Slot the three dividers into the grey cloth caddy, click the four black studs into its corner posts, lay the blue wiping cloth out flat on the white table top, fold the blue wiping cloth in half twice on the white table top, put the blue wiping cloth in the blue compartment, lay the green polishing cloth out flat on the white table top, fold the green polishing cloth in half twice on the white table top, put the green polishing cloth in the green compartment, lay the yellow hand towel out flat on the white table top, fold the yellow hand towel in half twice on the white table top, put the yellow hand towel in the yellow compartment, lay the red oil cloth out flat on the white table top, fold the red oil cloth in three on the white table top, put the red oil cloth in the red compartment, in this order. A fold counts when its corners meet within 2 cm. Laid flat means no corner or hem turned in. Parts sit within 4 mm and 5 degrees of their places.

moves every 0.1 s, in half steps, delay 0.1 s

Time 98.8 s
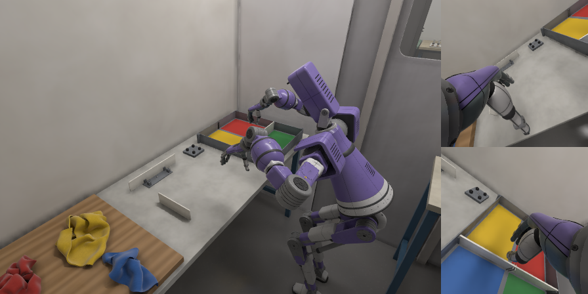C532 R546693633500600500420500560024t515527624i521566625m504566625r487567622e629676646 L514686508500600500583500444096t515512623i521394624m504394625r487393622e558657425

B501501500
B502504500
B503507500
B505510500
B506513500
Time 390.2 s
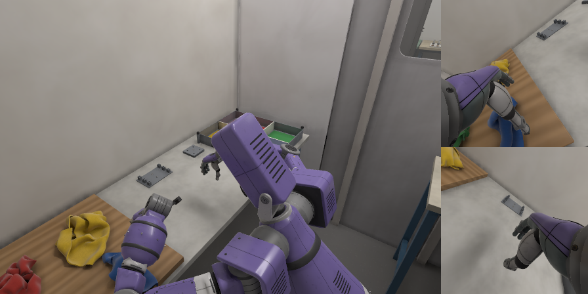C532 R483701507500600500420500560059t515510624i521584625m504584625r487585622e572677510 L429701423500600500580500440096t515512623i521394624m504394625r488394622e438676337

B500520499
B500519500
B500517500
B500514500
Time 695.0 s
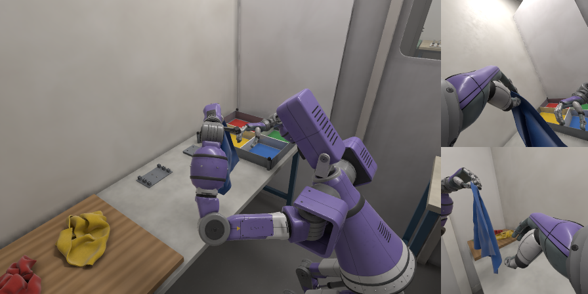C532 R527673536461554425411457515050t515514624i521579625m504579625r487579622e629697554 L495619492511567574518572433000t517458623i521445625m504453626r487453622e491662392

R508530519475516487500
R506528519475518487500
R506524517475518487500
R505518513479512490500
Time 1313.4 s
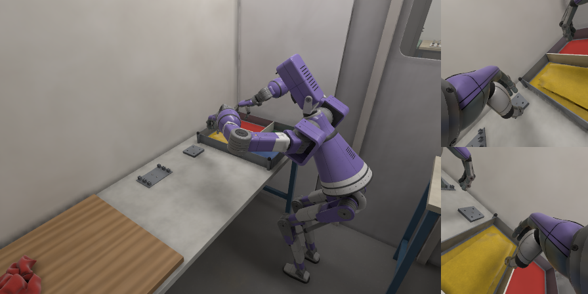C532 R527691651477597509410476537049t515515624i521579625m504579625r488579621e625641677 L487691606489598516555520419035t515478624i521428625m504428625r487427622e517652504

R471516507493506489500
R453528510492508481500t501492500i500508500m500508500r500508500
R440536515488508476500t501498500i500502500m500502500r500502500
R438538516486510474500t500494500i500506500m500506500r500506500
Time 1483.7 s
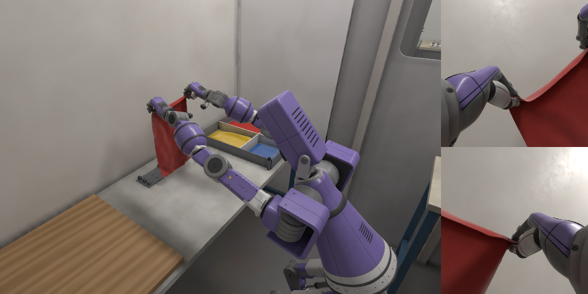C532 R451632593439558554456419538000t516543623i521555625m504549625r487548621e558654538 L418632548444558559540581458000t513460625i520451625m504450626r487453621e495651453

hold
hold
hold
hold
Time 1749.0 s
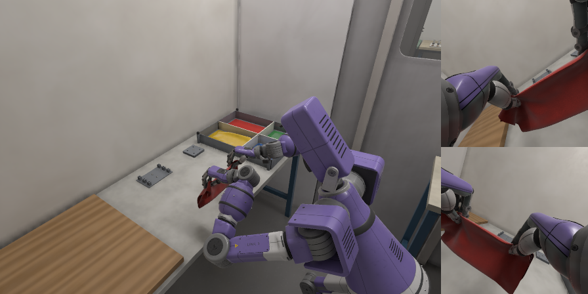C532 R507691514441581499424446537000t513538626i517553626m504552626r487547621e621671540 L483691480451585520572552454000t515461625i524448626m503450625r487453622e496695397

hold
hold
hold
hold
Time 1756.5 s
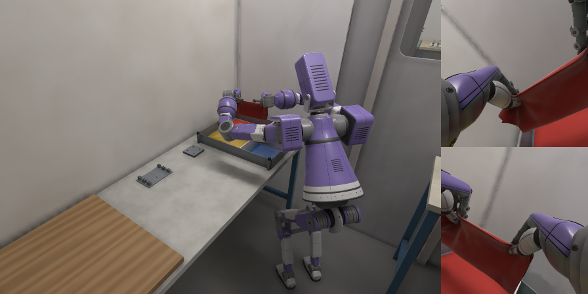C532 R563682680487581557522446581000t513538626i517553626m504552626r487547621e638661643 L525682697510584553469553421000t516461625i524448626m503450625r487453622e506682585

R500500500 L500500500
hold
hold
hold
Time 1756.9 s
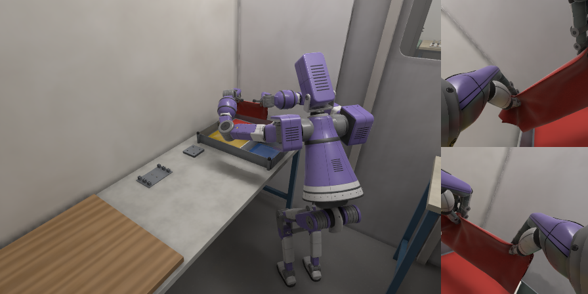C532 R563682680487581557522446581000t513538626i517553626m504552626r487547621e638661643 L525682697510585553469553421000t516461625i524448626m503450625r487453622e506682585

hold
hold
hold
hold
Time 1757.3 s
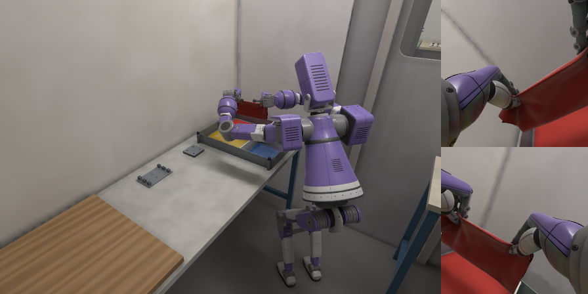C532 R563682680487581557522446581000t513538626i517553626m504552626r487547621e638661643 L525682697510585552469553421000t516461625i524448626m503450625r487453622e506682585

hold
hold
hold
hold
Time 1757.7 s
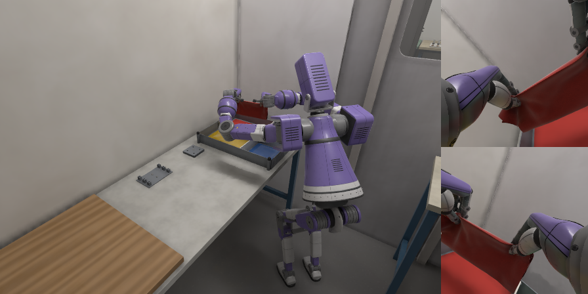C532 R563682680487581557522446581000t513538626i517553626m504552626r487547621e638661643 L525682697510585552469553421000t516461625i524448626m503450625r487453622e506682585

hold
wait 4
B505503498
B515508494
B523511491
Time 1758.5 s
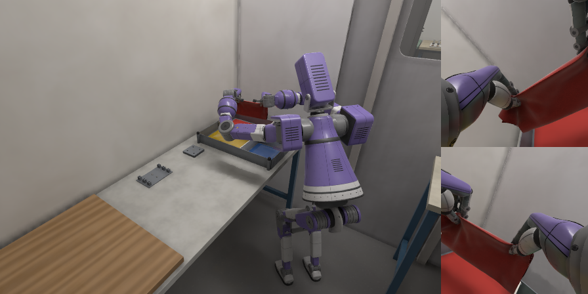C532 R563682680487581557522446581000t513538626i517553626m504552626r487547621e638661644 L525682697510585553469553421000t516461625i524448626m503450625r487453622e506682586

B522510492
hold
hold
hold
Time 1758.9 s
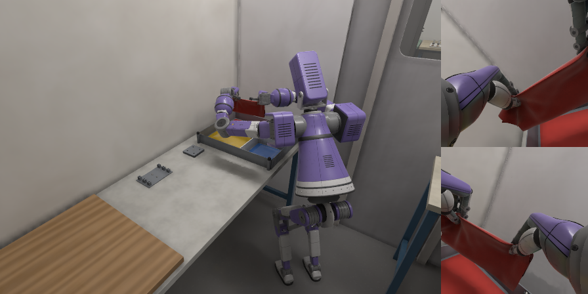C532 R560683690489581557524447581000t513538626i517553626m504552626r487547621e635661650 L522683708511585552468552421000t516461625i524448626m503450625r487453622e501682596

hold
hold
hold
hold
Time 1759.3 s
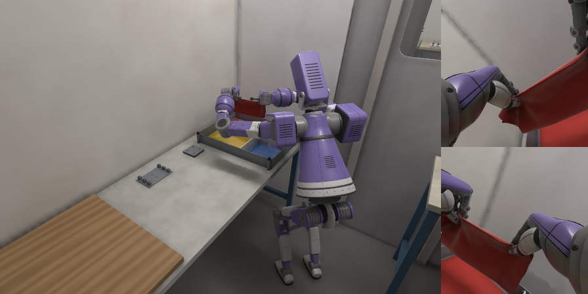C532 R561682689489581557524446581000t513538626i517553626m504552626r487547621e635661650 L523682706511585552468553421000t516461625i524448626m503450625r487453622e502682595

hold
hold
hold
hold
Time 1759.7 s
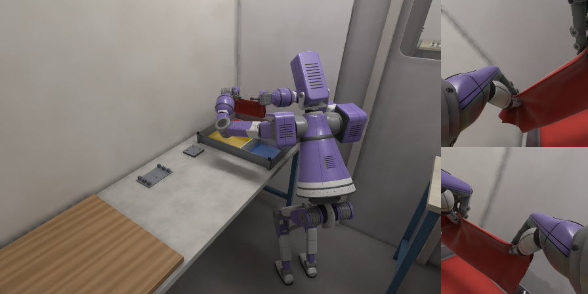C532 R561682688489581557524446581000t513538626i517553626m504552626r487547621e635661650 L523682706511585552468553421000t516461625i524448626m503450625r487453622e501682595

R505504505496502501500 L506504507497502503500
R511512512493506504500e509496502 L514512517493506504500
R517522523491510506500e507492503 L522518534491510506500
R521528528487512507500 L528524543487512507500
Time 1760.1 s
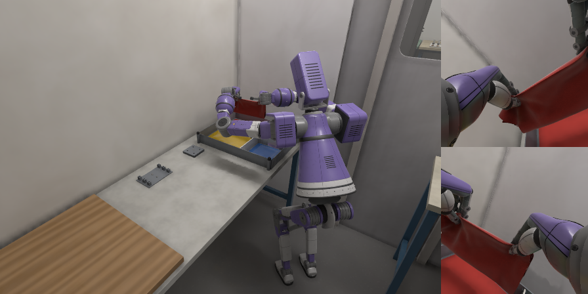C532 R562683689489583555526449582000t512538626i517553626m504552626r487547621e636661650 L524684708511586550465550421000t516461625i524448626m503450625r487453622e503682597

R521530528485512507500 L531526546485512507500
R519528529485512507500e507502503 L529524549488512509500
R518530525487512507500e504494501 L526530543488512509500
R515532521489510507500 L522532536490510508500
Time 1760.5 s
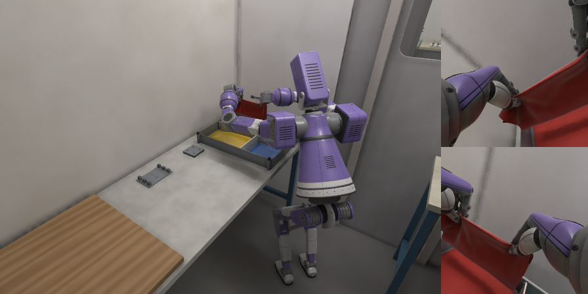C532 R566690695489587548536459584000t512538626i517553626m504552626r487547621e638662651 L531689717510591540455540420000t516461625i524448626m503450625r487453622e512680611

R512536516491508504500 L516536525491506506500
R508538510495504503500 L508538517495502503500
R504538507497502503500 L505536513497502503500
R501538506497502503500e502516502 L505536511497502505500
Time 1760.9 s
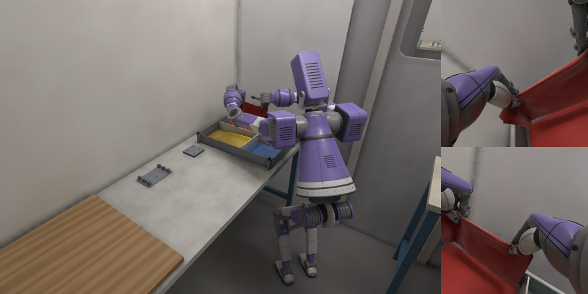C532 R569697699488590543543466584000t512538626i517553626m504552626r487547621e639665651 L534697723508594533450533420000t516461625i524448626m503450625r487453622e520678618

R502538508497502503500 L503536512497502503500
R504538507497502503500 L501538512497502503500
R505530505497502503500 L502528510
R504520501 L503520505498500502500
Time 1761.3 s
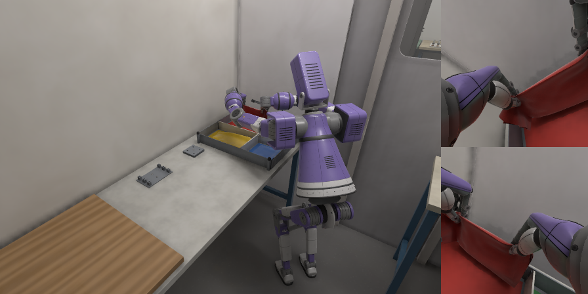C532 R569706701487590541545469584000t512538626i517553626m504552626r487547621e639669651 L535705726506595530447529420000t516461625i524448626m503450625r487453622e524680621

R502510500498500500500 L500510502
L498504500
hold
hold
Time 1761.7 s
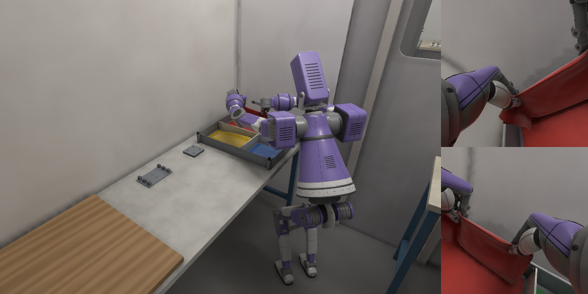C532 R569709701486591539546471584000t513538626i517553626m504552626r487547621e639671651 L536708726505595530447528420000t516461625i524448626m503451625r487453622e525680622

hold
hold
hold
hold
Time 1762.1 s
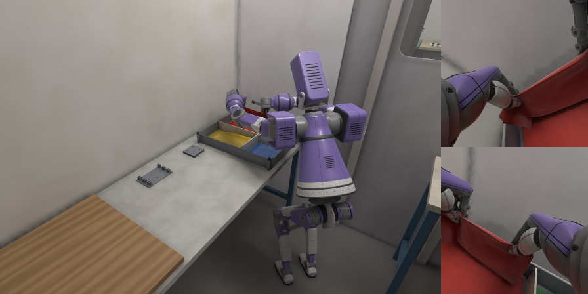C532 R569709701486591539546471584000t513538626i517553626m504552626r487547621e639671652 L536708726505595530447528420000t516461625i524448626m503451625r487453622e525680622

hold
R498502498502500498500 L496500501500504498500
R496504499503500497500 L494502499502506498500
R494504499505500497500 L492502500505510497500
R493504497507498494500 L491504498507512494500
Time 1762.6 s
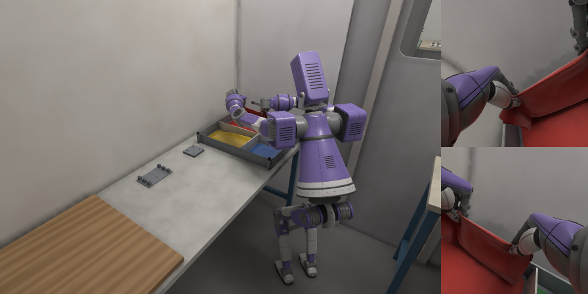C532 R569709701487591540545469584000t512538626i517553626m504552626r487547621e639671651 L535709726507595530445529421000t516461625i524448626m503451625r487453622e526680623

R492506493 L491506496505512497500
R494506491502500498500 L492506492502508500500
R495506487 L493506489500506500500
R495506485 L493508487500504500500
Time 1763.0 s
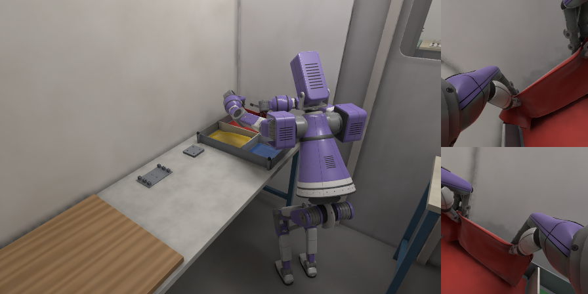C532 R567710701489590543544466583000t513538626i517553626m504552626r487547621e636672650 L534710725512594533440533427000t516461625i524448626m503451625r487453622e527680623

R493508485 L493506487500504500500
R493508485500500500500 L493506485498504500500
R495508485498500500500 L495506485498504500500
R497510484 L495506485498504500500
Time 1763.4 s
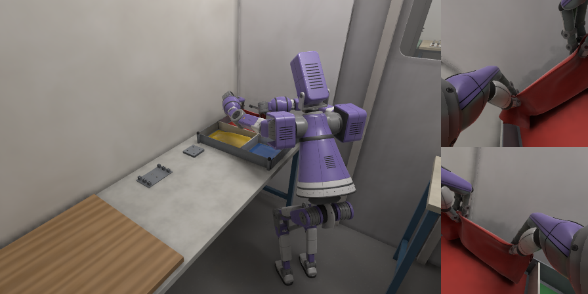C532 R566712698489590543544466583000t512538626i517553626m504552626r487547621e635673650 L533711723512594532438532429000t516461625i524448626m503451625r487453622e525682621

R497508486 L493506487500504500500
R498504490 L494506491
R499502494
hold
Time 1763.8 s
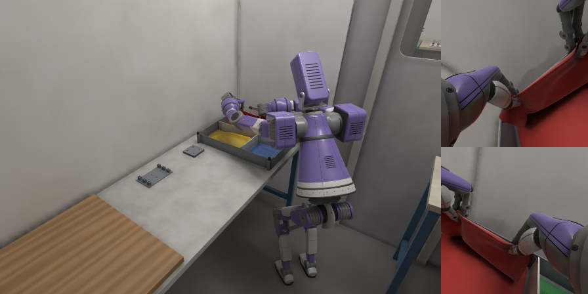C532 R565713695489590542545466583000t513538626i517553626m504552626r487547621e635674650 L532713720513594531436532430000t516461625i524448626m503451625r487453622e523684619

hold
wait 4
R499500496 L497500497
R496502493e498494498 L494502493
R493504489 L490506492
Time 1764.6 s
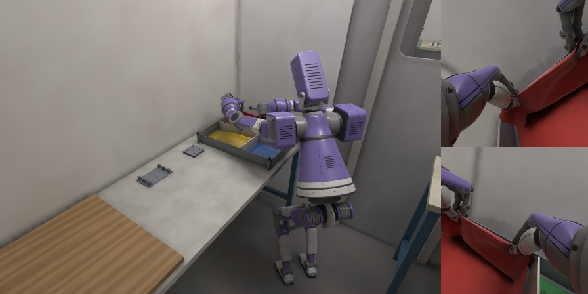C532 R565714695489590542545466583000t513538626i517553626m504552626r487547621e634674649 L532713720513594531436532430000t516461625i524448626m503451625r487453622e522684619

R493506487 L490506490500498500500
R493508487500500500500 L489506488
R493508487 L489506486
R493508487 L487508487500498500500
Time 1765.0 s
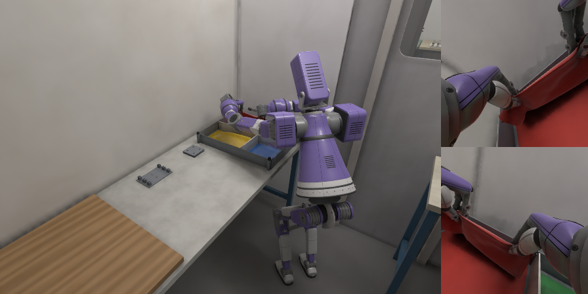C532 R563715693489590542545466583000t513538626i517553626m504552626r487547621e633674649 L530714718512594531436532430000t516461625i524448626m503451625r487453622e520686616

R493508489 L487508487
R493510489 L489508488500498500500
R492512490 L491510488
R489512488 L491510488500498500500
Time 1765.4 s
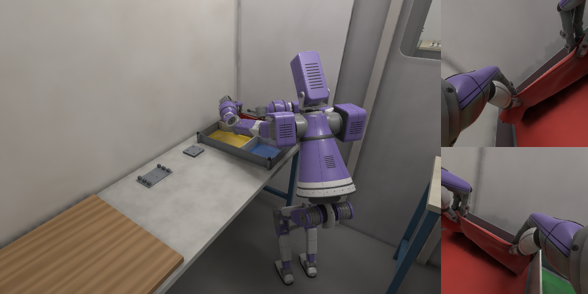C532 R562717690489590542545466583000t513538626i517553626m504552626r487547621e631676648 L528716715512594531437532429000t516461625i524448626m503451625r487453622e517688613

R489510488 L492510490
R489510488 L492510490500498500500
R492512490 L492510490500496500500e487502487
R494512491 L490512490
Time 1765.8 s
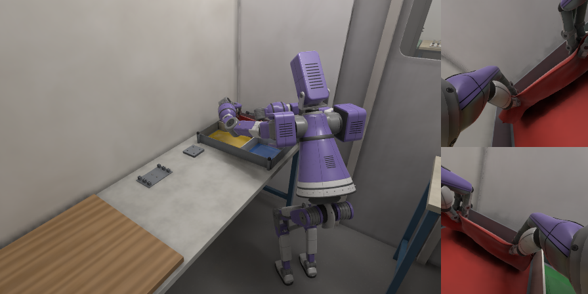C532 R559719688489590542545466583000t512538626i517553626m504552626r487547621e629677646 L526718712511594532438532428000t516461625i524448626m503451625r487453622e515690610

R494510491 L492510492
R494510491 L494508493500498498500
R494506493 L495504495
L497502497
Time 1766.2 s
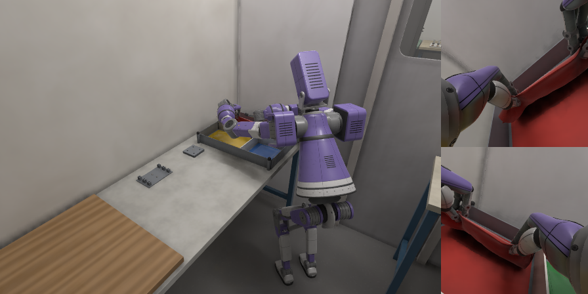C532 R558722686489590542544466583000t512538626i517553626m504552626r487547621e627679645 L525721711511594532440532427000t516461625i524448626m503451625r487453622e513691608

hold
hold
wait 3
R502500498
hold
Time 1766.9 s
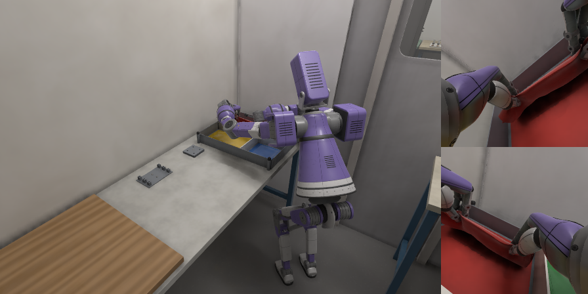C532 R558722686489590542544466583000t512538626i517553626m504552626r487547621e627679645 L524721710511594532440532426000t516461625i524448626m503451625r487453622e513691607

hold
hold
R500504498 L498504498
R497506495 L495508497498500502500
R494510491498500502500 L492512493
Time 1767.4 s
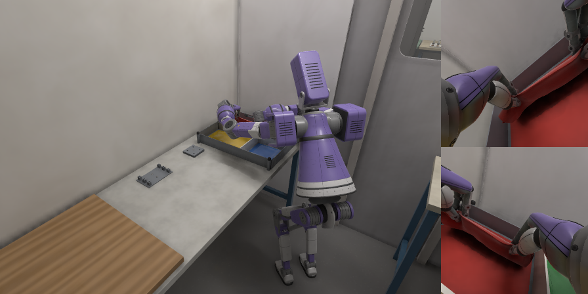C532 R558722685489590542544466583000t512538626i517553626m504552626r487547621e627679645 L524722710511594531440532426000t516461625i524448626m503451625r487453622e513692607

R494514491 L492512492500498500500
R494514491 L492514492500498500500
R493512489498500500500 L490514492498498500500
R493512489 L490514492
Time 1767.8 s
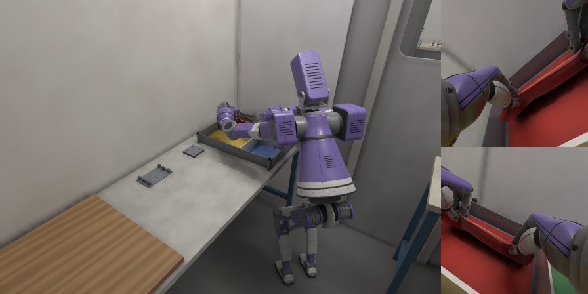C532 R556725683488590542545468583000t512538626i517553626m504552626r487547621e625681644 L523724708510595531441531426000t516461625i524448626m503451625r487453622e512693605

R493512489 L492512493498498502500
R493512489e497518495 L492512493
R494514491498500500500 L493512495
R494514493e499520494 L493514495
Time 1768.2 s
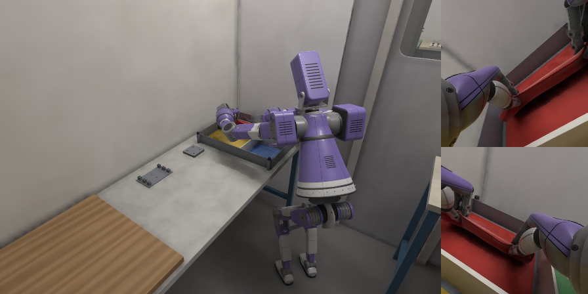C532 R555728681487590541545469584000t513538626i517553626m504552626r487547621e624684643 L521727706509595530441529424000t516461625i524448626m503451625r487453622e511694604

R494512493 L493512495498498500500
R496512491498500502500 L492514493
R496512493 L492512493500498502500
R499512496 L493510495
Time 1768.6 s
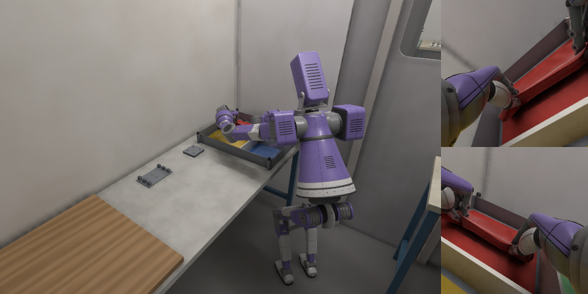C532 R553731680486591540546470584000t513538626i517553626m504552626r487547621e623687641 L520730705508595529442528424000t516461625i524448626m503450625r487453622e511695602

R497508497 L493508497
L494504499498500500500
R500502500 L496502499
hold
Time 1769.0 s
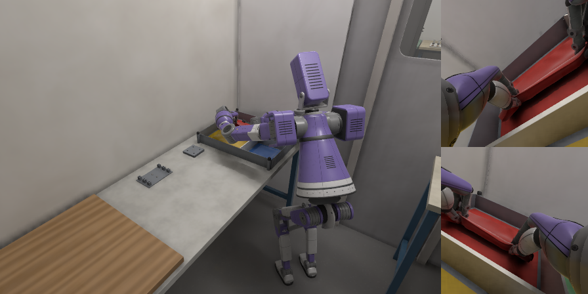C532 R553732679486591540546470584000t513538626i517553626m504552626r487547621e622688641 L519731705507595529442528423000t516461625i524448626m503450625r487453622e510696602

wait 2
R500500498t504521493i503487496m501494497r500501500 L498498498t501480493i496511496m501503499r500498500
Rt503507497i503496498m500501498r500508501 L497498497t500494497i497502498m501496500r500492500
R497498497t502493498i502511500m500512499r500513501 L495498497t499508499i498489500m501487500r500485500
Rt501491498i501510498m500513499r500516500 L498500498t500511499i498488500m500486500r500488500
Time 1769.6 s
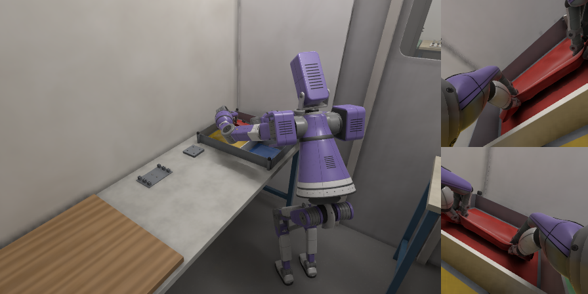C532 R553732679486591540546470584001t515538625i520553626m504554626r487552622e622688641 L519731704507595529442527423000t515461625i522447626m504448625r487449622e510696601

Rt500489499i502514499 Lt500512500i498485499m500488501r500492499
R500498502t500494500i501506500m500503500 L502500500t500506500i499493499m500495501r500494500
Rt500499500i500502500 Lt500501500i500499499m500499500r500496500
R500500500i500498500
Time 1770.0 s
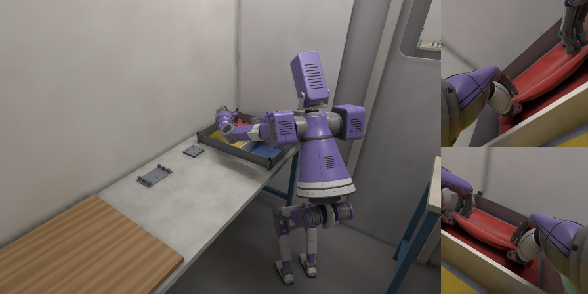C532 R552732679486591540546470584022t515528624i521566625m504565625r487565622e622688640 L519731704507595529442528423023t515472624i521434626m504435626r487437621e510696601

Lt500499500
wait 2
R500498500498500500500t500496500i500505500m500504500r500504500 L500496500t500504500i500496500m500496500r500495500
R500494500i500504500 L500494500t500503500i500497500m500497500r500496500
R500488498498500500500t500491500i500509500m500509500r500509500 L500490498498500502500t500508500i500492500m500492500r500492500
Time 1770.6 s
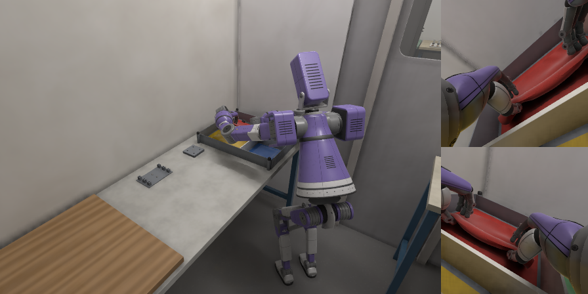C532 R552732679486591539546471584022t515529624i521565625m504565625r487566622e622688641 L519731704507596529442527423022t515472624i521435625m504435625r487434622e510696601

R499484496498500502500t500497500i500503500m500503500r500503500 L497486497t500502500i500498500m500498500r500498500
R497482495t500493500i500507500m500507500r500506500 L497482495498500500500t500506500i500494500m500494500r500494500
R492480493t500497500i500502500m500502500r500502500 L494480493t500502500i500498500m500498500r500498500
R490478490t500493500i500507500m500507500r500507500 L492478492t500507500i500493500m500493500r500493500e490484492
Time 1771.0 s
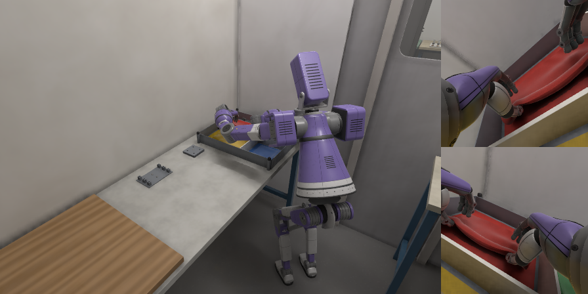C532 R552728678485591538546472584035t515522624i521572625m504572625r487573622e622686641 L518728703506596528442526423033t515477624i521429625m504429625r487428622e509695601

R492478490t500497500i500502500m500502500r500502500 L494478491t500502500i500498500m500498500r500499500
R493476489498500500500t500496500i500504500m500504500r500504500 L496474491498498502500t500506500i500495500m500495500r500495500
R494472491495500503500 L496472491495496503500
R494466493491500506500 L494464491493494506500
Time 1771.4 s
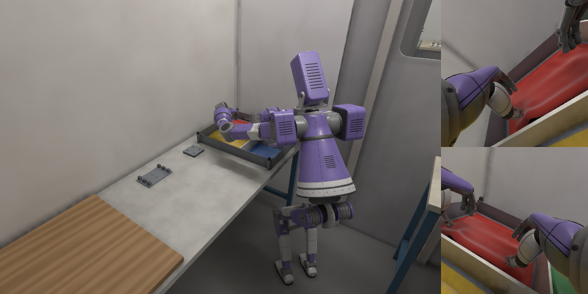C532 R550724676485591538546473585046t515516624i521577625m504577625r487578622e621684640 L517723701505596527442525422044t515482624i521424625m504424625r487423622e507692599

R494460493491500506500t500498500i500502500m500502500r500502500e504474509 L494458493492494508500
R497458495491500506500e505460511 L497458495491494506500t500501500i500499500m500499500r500499500
R498454498491500506500t500497500i500502500m500502500r500502500e504454509 L498454498491494506500t500502500i500498500m500498500r500498500
R501452504t500497500i500503500m500503500r500503500e506450509 L501452504t500503500i500496500m500496500r500496500
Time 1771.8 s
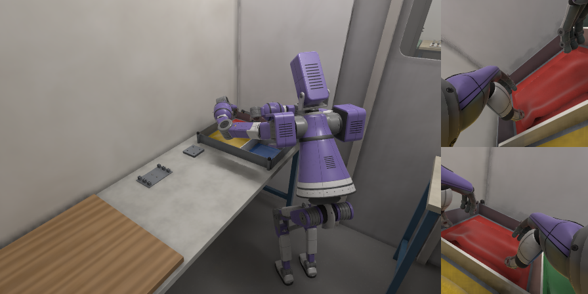C532 R549715674481593532547480586051t515514624i521580625m504580625r487580622e621678642 L516715699500598522445518419050t515486624i521421625m504421625r487420622e505687599

R506454509e508450508 L506454507t500502500i500498500m500498500r500498500
R506460509t500497500i500503500m500503500r500503500 L504460507t500503500i500497500m500497500r500497500
R503472505e505470503 L501470506
R503486503 L501486504i500498500m500498500
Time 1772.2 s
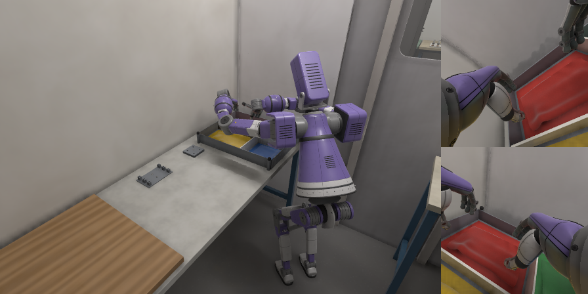C532 R550705675479593530547483586057t515511624i521583625m504583625r487583622e622669644 L516705700498598519446515418056t515489624i521418625m504418625r487417622e506681602

L500494502
hold
hold
R500496490498494498500t500499500i500502500m500501500r500502500 L495498487498496500500t500502500i500499500m500499500r500498500
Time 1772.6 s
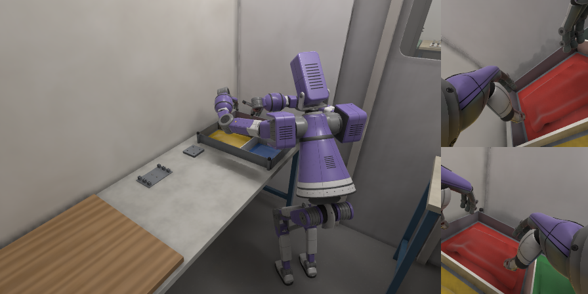C532 R550704676479593530547483586059t515510624i521584625m504584625r487584622e623666644 L516703701498598519446515418059t515490624i521416625m504416625r487416622e506681603

R502492479497488495500t500498500m500502500e509480504 L488496472496492499500t500503500i500498500m500498500r500497500
R501490469494482491500t500497500i500503500m500503500r500503500e511466504 L480492457495488497500t500504500i500497500m500497500r500497500
R501490461492478490500i500501500m500502500e511464504 L476490446493486497500t500502500
R503488460492478490500t500496500i500504500m500504500r500504500 L476488440493484497500t500504500i500496500m500496500r500497500
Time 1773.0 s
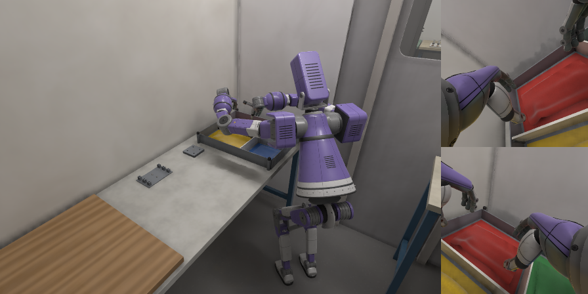C532 R550702672481595526539483591063t515508624i521586625m504586625r487586622e624662645 L514702695498599517450514414063t515493624i521414625m504414625r487413622e503680598

R503488460492478490500t500498500i500502500m500501500r501501500e513472503 L478488439493484497500t500502500
R503486458491476488500t500495500i500505500m501505500r501504500 L476484438493484497500t500504500i500496500m500496500r500496500
R505484460491476488500t500499500i500501500m501501500r500501500 L474486438491484496500
R503484460491476488500t500495500i500505500m500505500r500505500e510468498 L473486436491482496500t500505500i500496500m500496500r500496500
